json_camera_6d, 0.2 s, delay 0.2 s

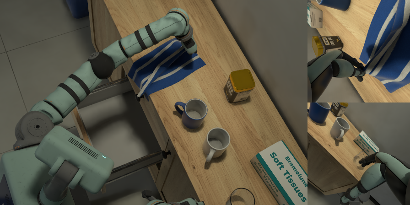R 86 318 1241, -8 42 90, 91 -34 24, 81, tips 13 -10 103, 18 89 104, 3 90 105. L 135 -215 1571, 13 -22 97, -53 -84 -12, 0, tips 12 -41 104, 21 -48 107, 4 -31 101. Camera 2200, 8 -42 -90
{"right": {"position": [0.086, 0.318, 1.241], "rotation": [-0.405, -0.840, 0.360, 0.911, -0.338, 0.236], "gripper": 0.081, "thumb": [0.013, -0.010, 0.103], "index": [0.018, 0.089, 0.104], "middle": [0.003, 0.090, 0.105]}, "left": {"position": [0.135, -0.215, 1.571], "rotation": [-0.838, 0.497, 0.224, -0.530, -0.840, -0.120], "gripper": 0.000, "thumb": [0.012, -0.041, 0.104], "index": [0.021, -0.048, 0.107], "middle": [0.004, -0.031, 0.101]}}

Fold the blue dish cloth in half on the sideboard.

{"right": {"position": [0.086, 0.318, 1.242], "rotation": [-0.405, -0.840, 0.360, 0.911, -0.338, 0.236], "gripper": 0.081, "thumb": [0.013, -0.010, 0.103], "index": [0.018, 0.089, 0.104], "middle": [0.003, 0.090, 0.105]}, "left": {"position": [0.156, -0.188, 1.597], "rotation": [-0.887, 0.364, 0.283, -0.425, -0.884, -0.195], "gripper": 0.000, "thumb": [0.015, -0.057, 0.098], "index": [0.017, -0.032, 0.101], "middle": [0.004, -0.032, 0.102]}}
